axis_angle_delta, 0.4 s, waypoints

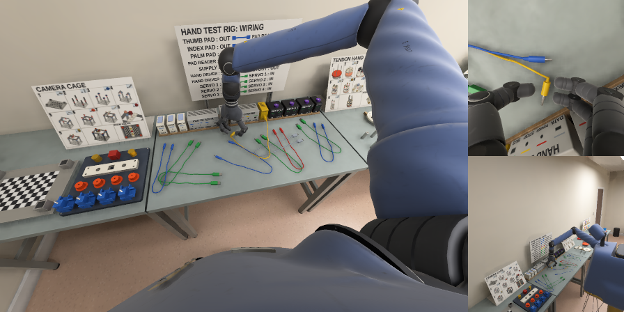R 738 -137 28, 0 0 -100, 63 77 0, 30, tips 0 -30 159, 15 23 160, -15 23 160. Base. Head -12 52. Camera 130 -20 621, 60 -12 -79, -21 -98 0

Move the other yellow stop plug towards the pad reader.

position: 0.0 0.0 -0.3; gripper: 2.2; thumb: 0.0 0.7 -0.1; index: 0.0 -0.3 -0.1; middle: 0.0 -0.3 -0.1
base: 0.0 0.0 0.0
